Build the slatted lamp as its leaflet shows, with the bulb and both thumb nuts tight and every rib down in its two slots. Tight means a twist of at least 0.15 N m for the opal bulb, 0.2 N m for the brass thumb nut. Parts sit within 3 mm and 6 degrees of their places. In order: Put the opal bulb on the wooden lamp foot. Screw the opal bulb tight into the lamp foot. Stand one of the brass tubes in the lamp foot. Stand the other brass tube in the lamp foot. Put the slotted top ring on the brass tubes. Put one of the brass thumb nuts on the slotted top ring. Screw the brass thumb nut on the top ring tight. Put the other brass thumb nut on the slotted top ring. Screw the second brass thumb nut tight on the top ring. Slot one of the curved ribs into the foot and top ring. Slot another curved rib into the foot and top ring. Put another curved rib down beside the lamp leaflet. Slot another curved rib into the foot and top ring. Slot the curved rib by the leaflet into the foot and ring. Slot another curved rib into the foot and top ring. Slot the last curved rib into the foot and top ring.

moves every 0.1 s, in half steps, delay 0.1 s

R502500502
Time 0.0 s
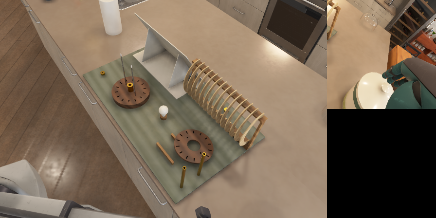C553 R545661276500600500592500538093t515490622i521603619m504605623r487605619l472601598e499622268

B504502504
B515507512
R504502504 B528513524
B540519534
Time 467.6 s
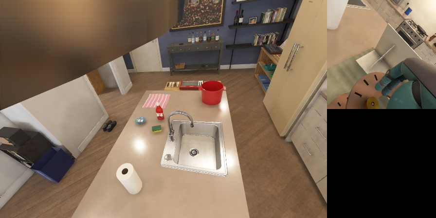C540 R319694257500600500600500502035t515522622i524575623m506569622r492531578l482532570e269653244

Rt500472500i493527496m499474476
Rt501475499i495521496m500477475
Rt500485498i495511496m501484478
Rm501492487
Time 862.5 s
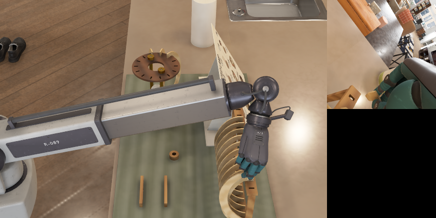C540 R548752479473596500500500400000t515541622i523558622m506554623r492528565l483531557e534710507

R439494504497490502500
R445500509495480503500
R454502518492472506500
R461502525493468507500t499510495i499497499r500501498l501500500
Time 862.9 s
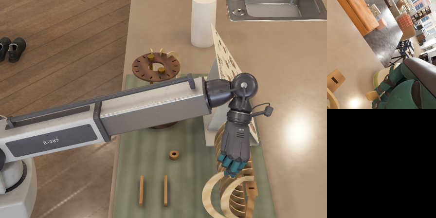C540 R537752480472596495511498401000t515541622i523558622m506554623r492528565l483531557e520711511

R466502529497466510500
R472502530498466511500
R476502532498466511500
R479500537500468510500
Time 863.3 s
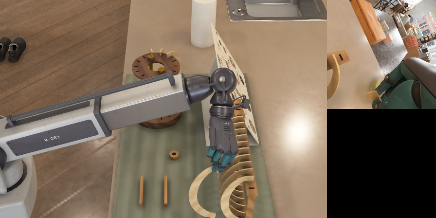C540 R530752486468593484535496406000t515541621i523558622m506554623r492529564l483531556e509712518

R482498537501468509500
R485496540503466508500
R485498540503466508500
R486498542505466507500
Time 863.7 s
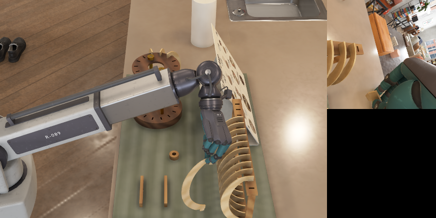C540 R526751494467591477557500418000t515541621i523558622m506554623r492529564l483531556e500712525

R488498543505466507500
R488498543505466507500
R487498544505466507500
R490498544503466505500
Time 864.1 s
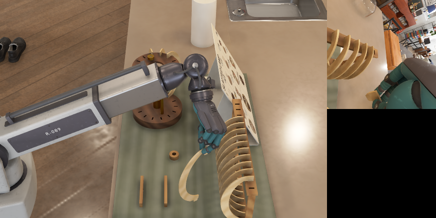C540 R523751504469591470577505437000t515541621i523558622m506554623r492529564l483531556e492711530

R492498545503466505500
R494498546506466505500
R494498546506466505500
R493498549505466504500t499509497
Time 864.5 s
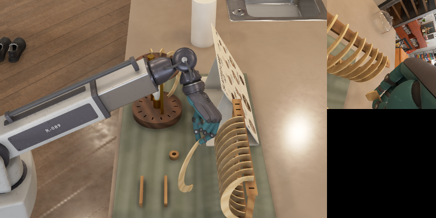C540 R522750513473590467589510455000t515541621i523558622m506554623r492529564l483531556e486710534

R493500549505466504500
R495500548505466504500
R496498547505466504500
R494498546505466504500
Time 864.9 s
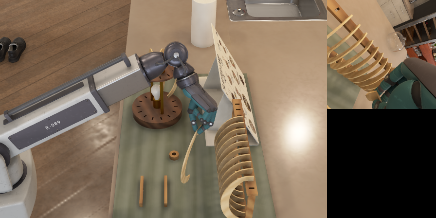C540 R520750524481591463597513482000t515541622i523558622m506554623r492529564l483531556e480709538

R492498547505466504500
R493498549505466504500
R493498549504466502500
R496500550504464502500
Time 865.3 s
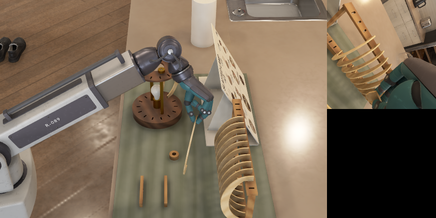C540 R519749533487591462599516504000t515541622i523558622m506554623r492529564l483531556e476708542

R494500551504464502500
R494498551506466501500
R494498551506466501500
R495498552504466502500
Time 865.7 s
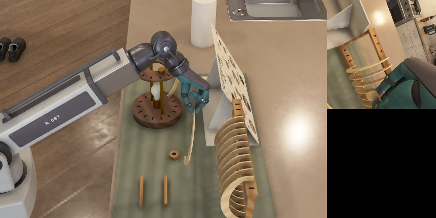C540 R518749544496592462594516529000t515541622i523558622m506554623r492529564l483531556e473707545

R497498554504466502500
R498498553506466501500
R498498553506464501500
R497498554506464501500
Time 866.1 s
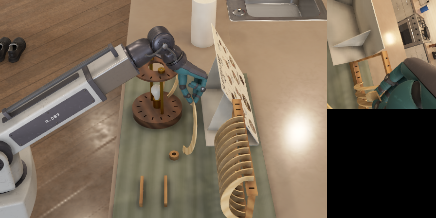C540 R517749556505593464584516553000t515541622i523558622m506554623r492529564l483531556e472706549

R495498552504466499500
R495498552504466499500
R495500552504466499500
R495500555504466499500
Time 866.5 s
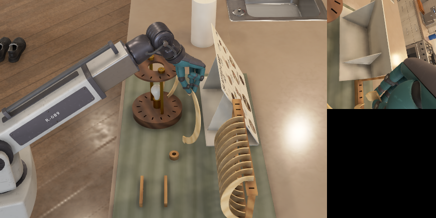C540 R516748568514594469568514572000t515541622i523558622m506554623r492529564l483531556e472706553

R495500555504464499500
R497500554504464499500
R499500550504468499500
R499498533503480498500
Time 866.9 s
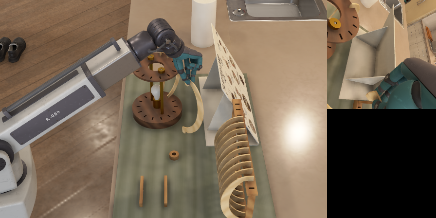C540 R515748580522594475547512587000t515541622i523558622m506554623r492529564l483531556e474706557

hold
hold
hold
hold
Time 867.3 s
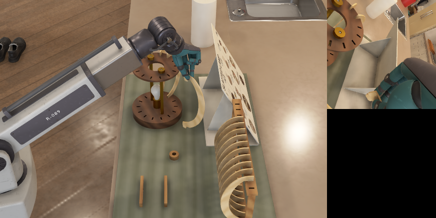C540 R515748583524594478542510590000t515541622i523558622m506554623r492529564l483531556e474706558

hold
R503502498
R504502495
hold
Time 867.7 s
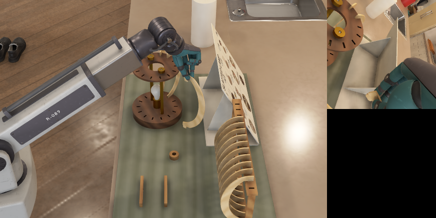C540 R515748582524594478542510590000t515541622i523558622m506554623r492529564l483531556e474707557

hold
hold
R499500523502486499500
R497500544502472499500
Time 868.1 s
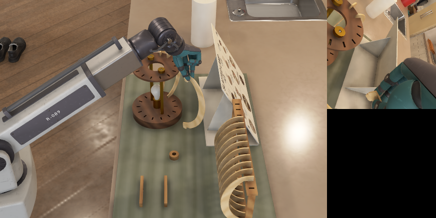C540 R515748584525594479539510592000t515541622i523558622m506554623r492529564l483531556e474707558

R495500555503464498500
R493502556505464497500
R493502559505464497500
R493504559503466498500
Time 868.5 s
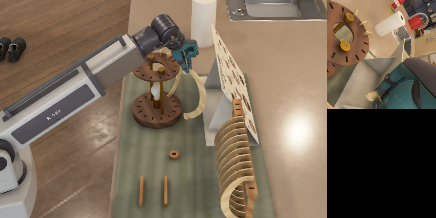C540 R514748598533594489511507599000t515541622i523558622m506554623r492529564l483531556e477707564

R493504556504466499500
R495504555506466498500
R497504554505464497500
R497506554505466497500
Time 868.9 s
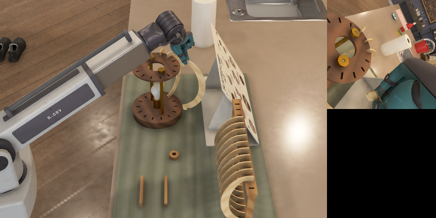C540 R513749609535593499489505599000t515541622i523558622m506554623r492529564l483531556e481708571

R495510555506466498500
R496512557504466499500t498509496m500492496
R496512557503464500500
R498514556502464503500
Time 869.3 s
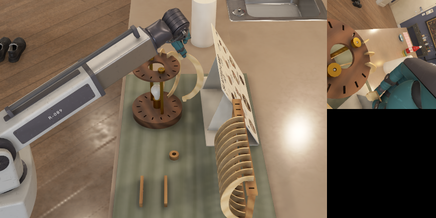C540 R511752622535593510465503594000t515541622i523558622m506554623r492529564l483531556e486711579

R495522555502466506500
R495526552499468508500
R494528543496474512500
R495528531495480513500
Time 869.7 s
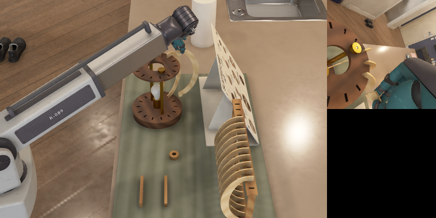C540 R510757633527595516445501583000t515541621i523558622m507554623r492529564l483531556e495714590

R491524511497488510500
R485518496498494504500
R486512490
R491506491
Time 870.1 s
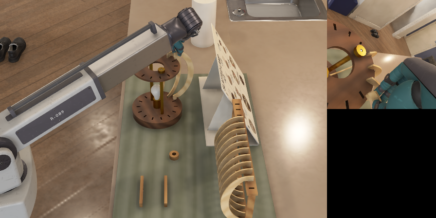C540 R507761635522596516440501580000t515541621i523558622m507554623r492529564l483531556e495718593

R498502494
hold
hold
hold
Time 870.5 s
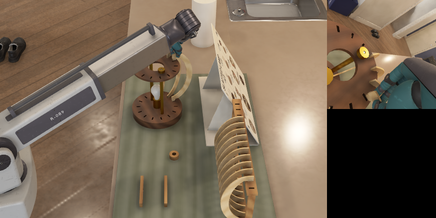C540 R506762634522596516440501580000t515541621i523558622m507554623r492529564l483531556e495718592

hold
R498500494502500499500
R497500492503498498500
R497500492
R499500496502500499500
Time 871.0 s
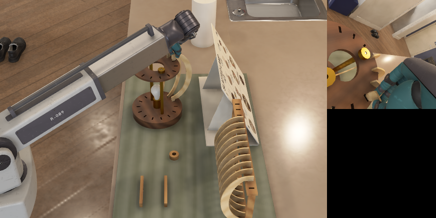C540 R506762633523596517439500579000t515541621i523558622m507554623r492529564l483531556e494718591

hold
hold
R503498498
hold
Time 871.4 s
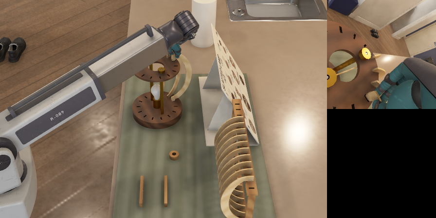C540 R506762633523596518439500580000t515541621i523558622m507554623r492529564l483531556e493719591

hold
hold
R503502500
hold
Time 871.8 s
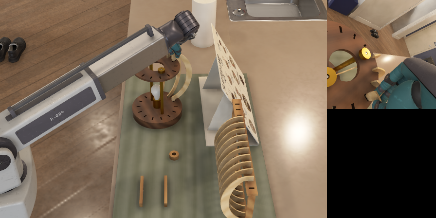C540 R506762633523596518439500580000t515541621i523558622m507554623r492529564l483531556e494719591

R503502500
hold
Rt499509497
hold
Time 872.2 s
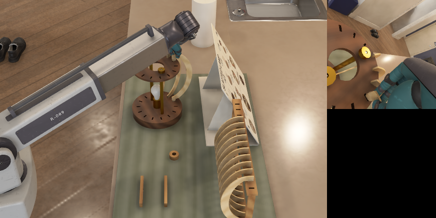C540 R506762634523596518439500580000t515541622i523558622m507554623r492529564l483531556e494719591

hold
R503500498
R503502498
R502504496
R500504497
R500504497
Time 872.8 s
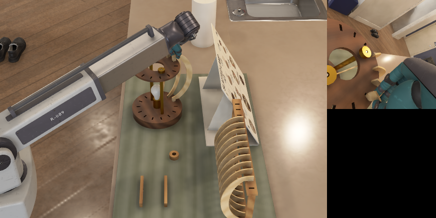C540 R506763633523596518439500580000t515541622i523558622m507554623r492529564l483531556e494720591

R502504499
R502504499
R502504499
R503504498
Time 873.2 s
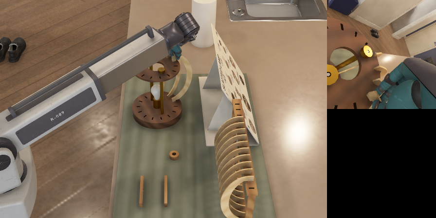C540 R506764633523596518439500580000t515541622i523558622m507554623r492529564l483531556e494720591

R503504498
R503506498
hold
R502504499
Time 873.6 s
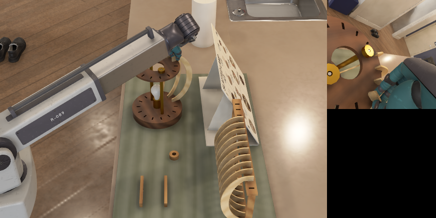C540 R506765633523596518439500580000t515541622i523558622m507554623r492529564l483531556e494721591

R502500499
hold
R503500498
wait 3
Rt500506498i500499500m499495498r500500499
Rt500501500i500499500m500499500r500500499
Rt500499500i500501500m500501500r499500500
Rr499500500
Rt500499500i500501500m500501500r500500499
Rt500499500i500502500m500501500r500500499
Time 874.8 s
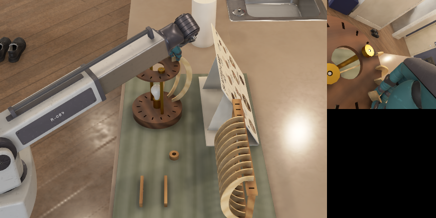C540 R506765633523596518439500580003t515539622i523559622m507555623r492529564l483531556e494721591

Rt500496500i500504500m500504500
Ri500503500
Rt500496500i500503500m500504500r500500503l500500502
Rt500497500i501502501m500504500r500501507l500500509
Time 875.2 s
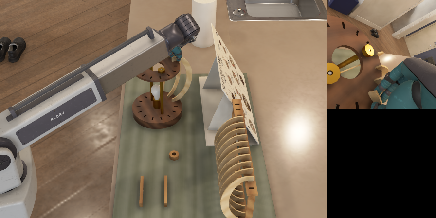C540 R506765633523596518439500580010t515535622i523562622m507559623r492529564l483531556e494721591

Ri501502501r499501505l500500506
Rr499500503l499501509
Rr499502507l499502507
Ri500499500r500501503l500501503
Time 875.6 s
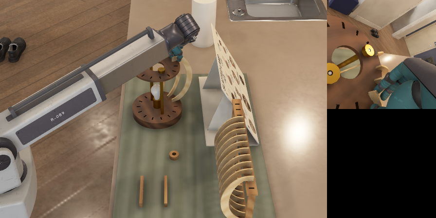C540 R506765633523596518439500580015t515533622i524564623m507562623r492529571l482531565e494721591

Ri500498500r500502506l501501504
R500496497
R500486497
R501474494500502500500
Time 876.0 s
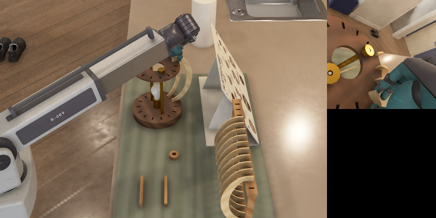C540 R506764633523596518439500580014t515533622i524562623m507562623r492531578l482532570e494720591

R500460490502506499500l500500501
R500454483502512496500
R505460465504524492500
R509470450504534492500
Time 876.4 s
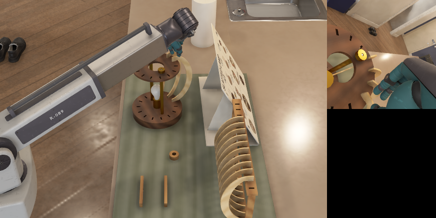C540 R506755630528595516447501585014t515533622i524562623m507562623r492532578l482532571e490713586

R511478443502538496500
R513482446500538503500
R515486448499538506500
R517490448497538507500t500501500i500499500m500499500
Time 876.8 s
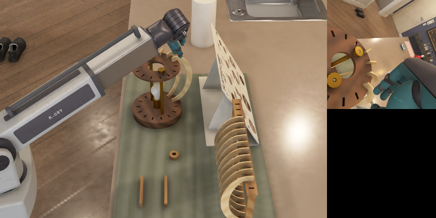C540 R508752620531595510469500595014t515533622i524562623m507562623r492532578l482532571e484711576

R516490447497538507500t501505498i500497499m500497499r500499499l500500499
R516490450499538508500t500501500i500499500m500499500r499500500l500501500
R516492450499538508500t500502500i500499500m500499500
R517494448499538508500t501505499i500498500m500498499r500500498l501500499
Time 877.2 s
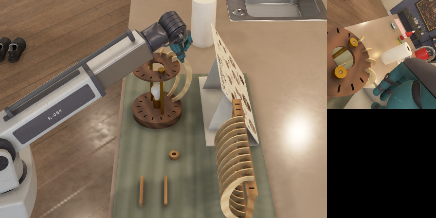C540 R511750609527596501497500600010t515536621i524561622m507561623r491531578l482532570e481709569

R517496448500538510500t501510496i499495499m499495498r501499496l501499496
R514496451500538510500t500499500i500501500m499500500r501500500l500500501
R516496450500538510500i500501500m500501501r500500501l500500502
R516498450501538509500
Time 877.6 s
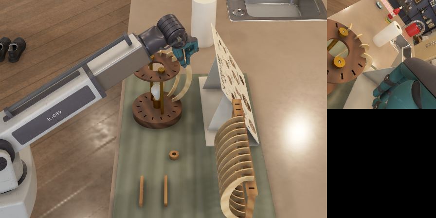C540 R513749598519598494525501597003t516540620i523559622m506558622r492531576l482532569e480708562

R516500450501538509500
R516500447501538509500
R516498447503538508500
R517496448503538508500
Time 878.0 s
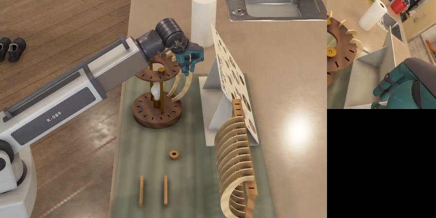C540 R516749586510599492553502585009t515536621i523559622m506560623r491531578l482532571e479707555

R517498448503538508500
R516498450503538508500
R516498450503538505500
R516498450503538505500
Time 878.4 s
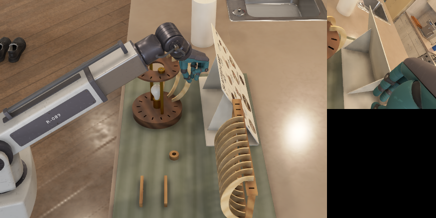C540 R519748576502600493574503567009t515536621i523559622m506560623r491531578l482532571e478707550

R516500450503538505500
R514500451503538505500
R514500451505538504500
R516500450505538504500
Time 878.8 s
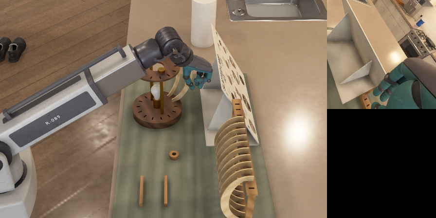C540 R522748566497600497590504544009t515536622i523559622m506560623r491531578l482532571e478707544

R517500448505538504500
R516500450507538503500
R513500449507538503500
R515502448506538501500
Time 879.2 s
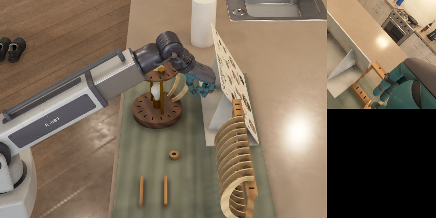C540 R524748555495600504598504518009t515536622i523559622m506560623r491531578l482532571e478707539

R516502447506538501500
R516502447507538500500
R515502448506538498500
R515502448506540498500
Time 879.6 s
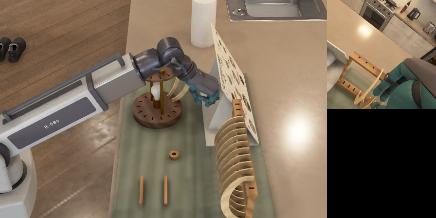C540 R527748546497600509600504494009t515536622i523559622m506560623r491531578l482532571e478707534

R515502448506538498500
R516502450506538498500
R514502451505538497500
R514502451507538495500
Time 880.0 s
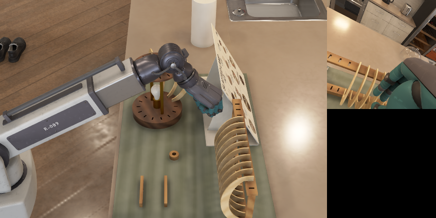C540 R530748535501599515594504466009t515536622i523559622m506560623r491531578l482532571e479708529

R511504450507538495500
R513504449505538494500
R514506451505538494500
R516506450505538494500
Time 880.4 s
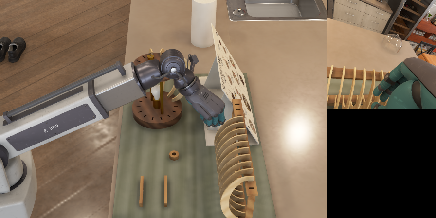C540 R532749525510598518581502442009t515536622i523559622m506560623r491531578l482532571e480710525

R515506448506538491500
R512506455504532492500
R507504475502518496500
hold
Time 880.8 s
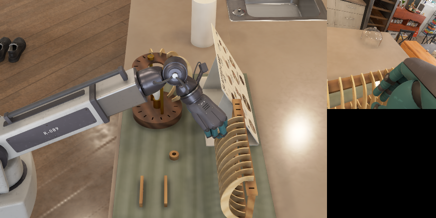C540 R535750515520596518565501424009t515536622i523559622m506560623r491531578l482532571e481712522

hold
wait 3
R503500500
hold
hold
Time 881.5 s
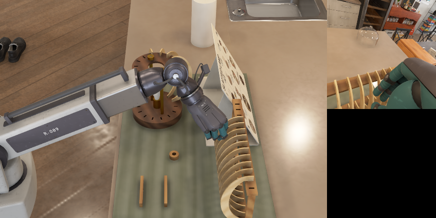C540 R535750515520596518564501423009t515536622i523559622m506560623r491531578l482532571e481712523

R507502478502514496500
R513504456504530492500
R517506448505538489500
R517508448505538489500
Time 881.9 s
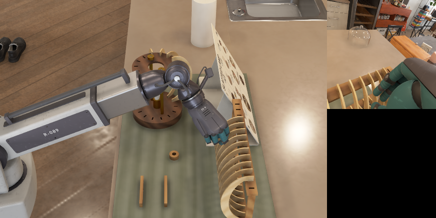C540 R537751508527595516550500414009t515536622i523559622m506560623r491531578l482532571e483713520

R516508447505538487500
R516510447505536487500
R519510450502536486500
R522512448502536486500
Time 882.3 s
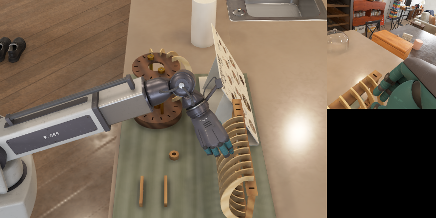C540 R541753496542590510523500403009t515536622i523559622m506560623r491531578l482532571e487716517

R527518444501536484500
R529526445501534484500
R531532464500526490500
R527536483501514494500
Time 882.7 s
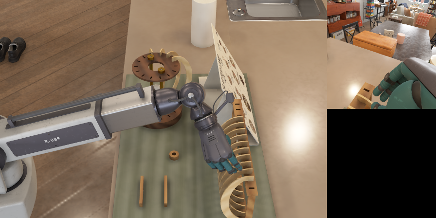C540 R547758486551586501502500400009t515536622i523559622m506560623r491531578l482532571e493722513

R521530495500506497500
R513520498499502498500
hold
hold
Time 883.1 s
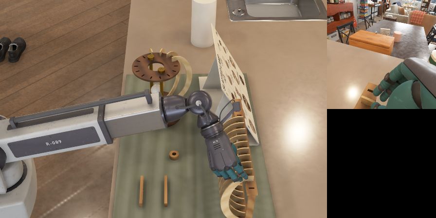C540 R549762486552586500500500400009t515536622i523559622m506560623r491531578l482532571e496726513

hold
R502502499
R503506498
R505510497
R506510498
